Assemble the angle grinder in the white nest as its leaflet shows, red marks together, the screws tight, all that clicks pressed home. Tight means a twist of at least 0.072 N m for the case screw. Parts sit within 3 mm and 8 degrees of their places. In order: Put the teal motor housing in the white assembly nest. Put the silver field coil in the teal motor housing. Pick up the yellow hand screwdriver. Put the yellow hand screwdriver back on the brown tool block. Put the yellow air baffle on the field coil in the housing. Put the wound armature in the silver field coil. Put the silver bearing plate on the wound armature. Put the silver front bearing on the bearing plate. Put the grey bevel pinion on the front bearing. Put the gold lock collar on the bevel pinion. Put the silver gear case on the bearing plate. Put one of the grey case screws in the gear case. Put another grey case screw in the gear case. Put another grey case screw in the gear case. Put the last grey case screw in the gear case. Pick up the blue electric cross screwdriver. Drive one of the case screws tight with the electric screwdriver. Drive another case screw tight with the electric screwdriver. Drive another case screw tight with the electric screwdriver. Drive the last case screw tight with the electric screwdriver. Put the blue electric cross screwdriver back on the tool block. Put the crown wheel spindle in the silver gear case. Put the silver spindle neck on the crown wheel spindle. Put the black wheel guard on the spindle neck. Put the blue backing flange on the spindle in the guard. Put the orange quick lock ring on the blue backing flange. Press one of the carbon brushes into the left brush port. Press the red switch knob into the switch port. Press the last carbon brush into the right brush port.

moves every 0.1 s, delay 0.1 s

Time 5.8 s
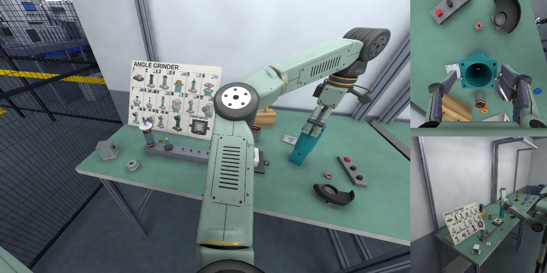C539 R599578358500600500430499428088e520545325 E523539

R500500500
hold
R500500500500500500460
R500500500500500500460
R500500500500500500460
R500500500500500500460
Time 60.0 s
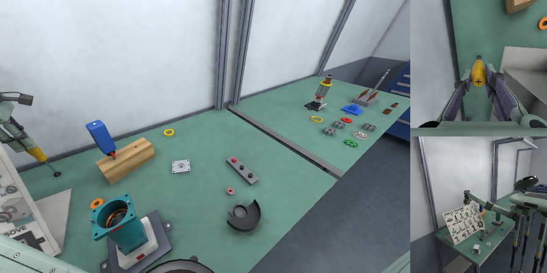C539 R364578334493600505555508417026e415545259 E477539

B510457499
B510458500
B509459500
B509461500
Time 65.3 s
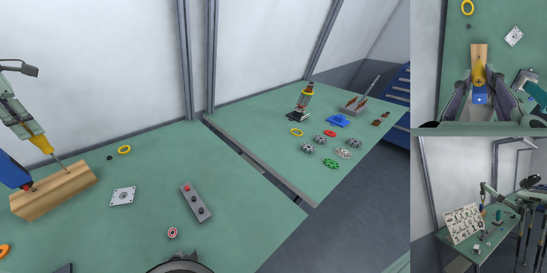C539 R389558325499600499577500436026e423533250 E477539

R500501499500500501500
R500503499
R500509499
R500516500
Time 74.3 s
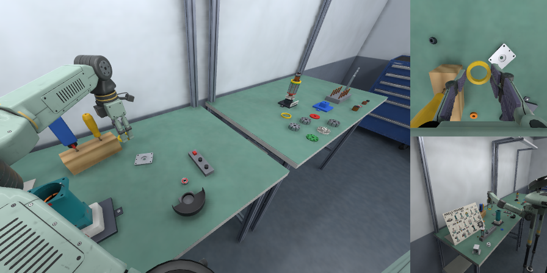C539 R420594365500600501579500439050e421547279 E477539

B445530500
B447528500
B454525500
R500501501 B460522500
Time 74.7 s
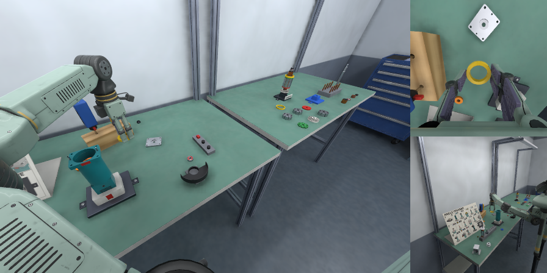C539 R420593365500600501579501439050e421547279 E477539

B468517500
B476513500
B485508499
hold
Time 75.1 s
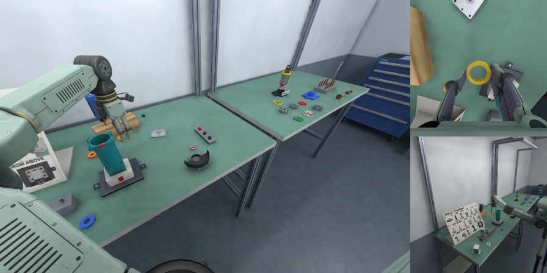C539 R420593365500600501579501439050e421547276 E477539

hold
hold
hold
hold
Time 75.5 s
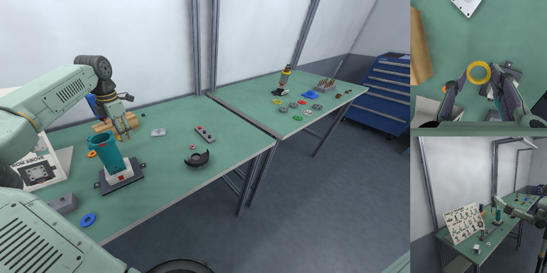C539 R420594365500600500579500439050e421547275 E477539

hold
hold
R504486499506499501500e497496488
R509470496511498502500e493497479
R513456491510500499500e495494479
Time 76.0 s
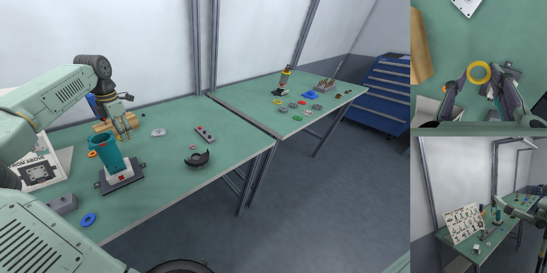C539 R421592365499600504579503439050e421546274 E477539

R514451487505504494500
R512450480500507491500
R509453472497508491500
R503466466494506495500
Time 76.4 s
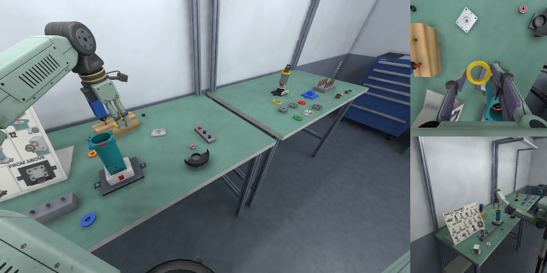C539 R427571359506599513577504436050e420542266 E477539

R497479462492503499500
R490495461492500504500
R485507464493498508500
R488514474496497507500
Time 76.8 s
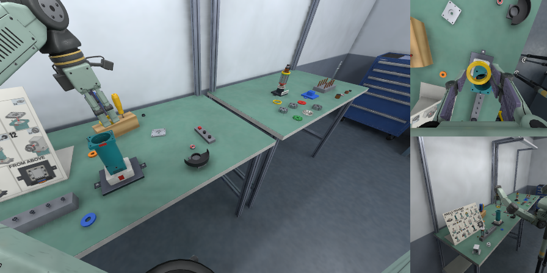C539 R426562344508600504574497433050e421538259 E477539

R493517486498498505500
R497512495
R499504499
hold
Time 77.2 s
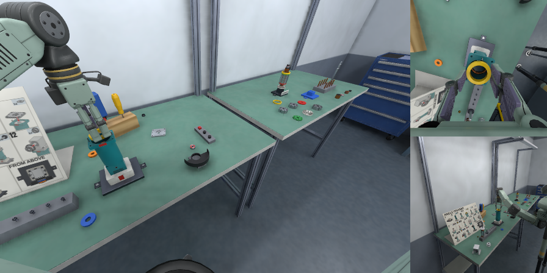C539 R423567336500600500576500435050e420538252 E477539

hold
hold
hold
R499500501
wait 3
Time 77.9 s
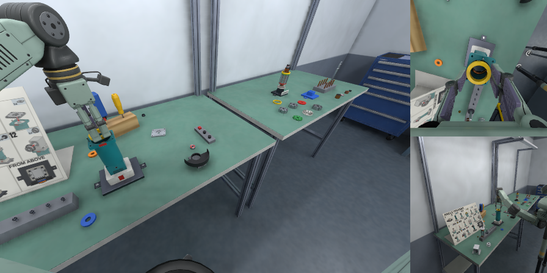C539 R422567336500600500576500435050e420538252 E477539

hold
R500500499
R501501499
R501504499
R500505500
R499505500
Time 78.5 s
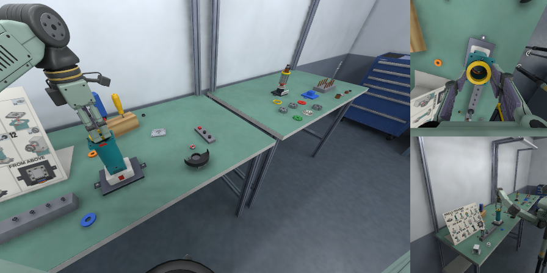C539 R423568336500600500576500435050e419539251 E477539

R500504500
hold
R500501500
R500502500
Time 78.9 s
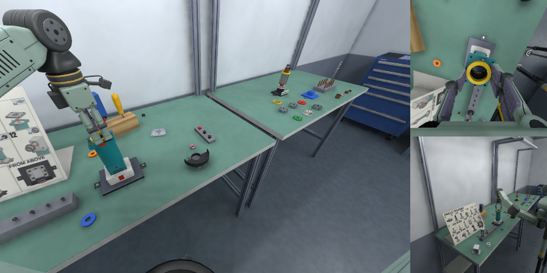C539 R423570336500600500576500435050e419539251 E477539

R500502500
R500502500
hold
hold
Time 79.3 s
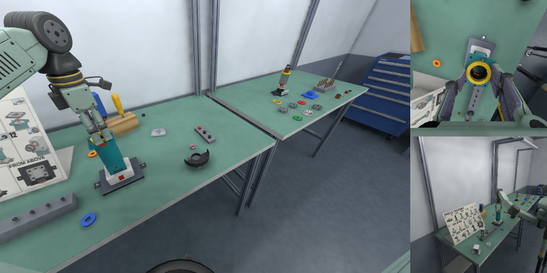C539 R423571336500600500576500435050e419540251 E477539

hold
E505500
E526500
E557500
E587500
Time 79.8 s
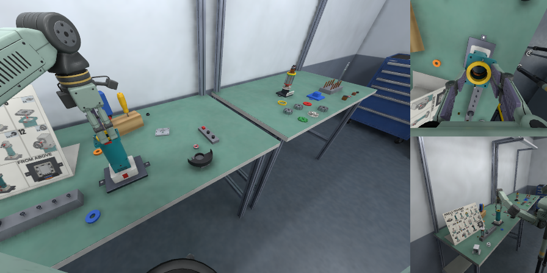C539 R429571340500600500572500431050e420540255 E480539

E602500
E595500
E568500
hold
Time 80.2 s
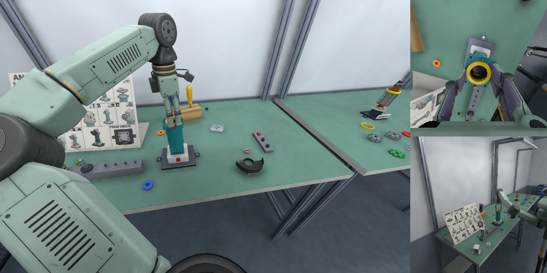C539 R479571361500600500539500408050e438540287 E504539

hold
hold
hold
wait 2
R500500500500499500516
